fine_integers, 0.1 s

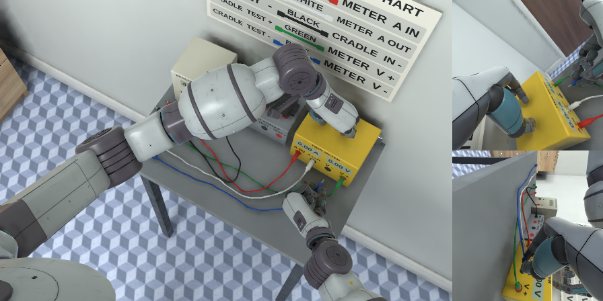R 665 -200 57, 86 -9 -50, 13 99 5, 0, tips 21 45 153, 24 70 156, 9 56 79. L 800 -169 145, 27 -1 -96, 1 100 -1, 20, tips 20 -30 152, 22 -88 154, 9 -54 91. Base. Camera 156 -221 1290, 36 20 -91, 49 -87 0
66454,-20032,5694,1700,20842,-253,0,2113,4482,15336,2426,6954,15575,902,5579,7908,80040,-16884,14512,70,28710,-182,2043,2037,-3043,15209,2217,-8839,15402,884,-5414,9054,0,0,0

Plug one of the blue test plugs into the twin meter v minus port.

68172,-20116,5092,1310,20861,-37,0,2318,5787,14927,2655,5562,15122,900,5578,7854,80170,-16689,13306,82,28789,-25,2430,2183,-2740,15303,2214,-8857,15485,881,-5421,9033,7,4,1
